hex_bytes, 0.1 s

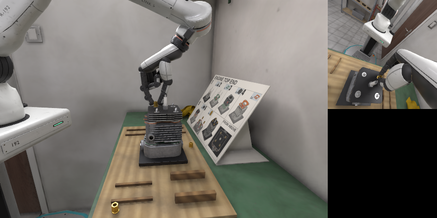R -30 137 596, 0 100 0, -98 0 21, 1, tips 21 50 176, 23 82 178, 9 64 89, -14 60 80, -31 59 72. Base. Camera 1144, 0 28 96, 100 1 0

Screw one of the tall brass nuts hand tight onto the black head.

80B8018027FA7FE603FC4800800800800800800800800800800800800800800800800800800
